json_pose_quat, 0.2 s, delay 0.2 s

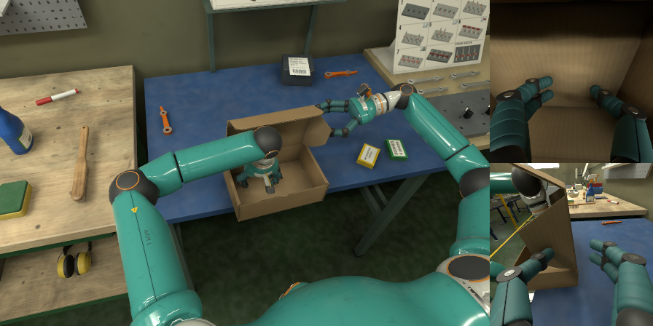R 578 -186 1014, 1 97 -26, 100 -1 1, 53, tips 0 -35 145, 12 35 147, -12 35 147. L 518 4 871, 22 -4 -97, 0 100 -4, 56, tips 0 37 146, 12 -36 147, -12 -35 146. Base. Camera 23 182 1608, 60 -17 -78, -23 -97 3
{"right": {"position": [0.578, -0.186, 1.014], "rotation": [0.428, -0.561, -0.560, -0.433], "gripper": 0.053, "thumb": [0.000, -0.035, 0.145], "index": [0.012, 0.035, 0.147], "middle": [-0.012, 0.035, 0.147]}, "left": {"position": [0.518, 0.004, 0.871], "rotation": [0.111, -0.001, 0.994, -0.018], "gripper": 0.056, "thumb": [0.000, 0.037, 0.146], "index": [0.012, -0.036, 0.147], "middle": [-0.012, -0.035, 0.146]}, "base": [0.000, 0.000, 0.000]}

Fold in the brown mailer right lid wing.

{"right": {"position": [0.577, -0.145, 1.013], "rotation": [0.445, -0.537, -0.583, -0.417], "gripper": 0.059, "thumb": [0.000, -0.041, 0.146], "index": [0.012, 0.036, 0.147], "middle": [-0.012, 0.036, 0.147]}, "left": {"position": [0.516, 0.009, 0.858], "rotation": [0.105, 0.000, 0.994, -0.011], "gripper": 0.041, "index": [0.012, -0.026, 0.146], "middle": [-0.012, -0.036, 0.147]}}
